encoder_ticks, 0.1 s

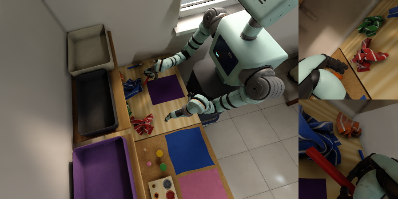R joints 23 8 -19 105 24 -127 106, 479 -194 60, 0 0 -100, 73 -68 0, 4, tips 15 26 90, 15 49 92, 5 37 53. L joints 22 -7 5 134 50 -147 54, 421 203 183, 0 0 -100, -100 0 0, 81, tips 13 10 103, 18 -89 104, 3 -90 105. Torso joints 273. Base. Camera 568 387 955, -4 -40 -92, -96 25 -7
2312,2138,1836,3237,2320,598,3250,4,15,26,90,15,49,92,5,37,53,2303,1963,2106,3577,2618,377,2661,81,13,10,103,18,-89,104,3,-90,105,273,0,0,2048

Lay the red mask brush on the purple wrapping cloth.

2313,2182,1773,3264,2375,614,3236,0,16,32,88,16,43,89,5,37,54,2301,1966,2105,3576,2616,381,2660,81,13,10,103,18,-89,104,3,-90,105,273,0,0,2048
